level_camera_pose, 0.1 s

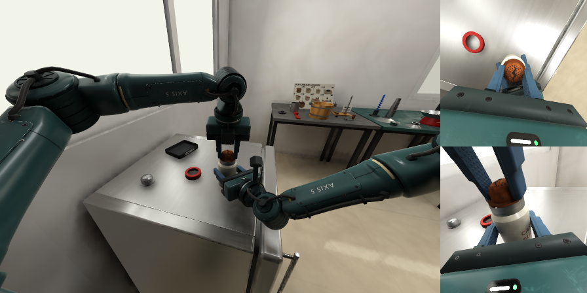R 19 302 400, -43 14 89, 90 0 44, 60. L 23 235 388, 2 97 24, 100 0 -7, 38. Base. Camera 1207, 0 47 88, 100 0 0
R505575350457514589590500544060 L506559347502597524600500493038 B500500500

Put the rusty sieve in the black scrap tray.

R505575350457513589590500544050 L506555347502597524600500493031
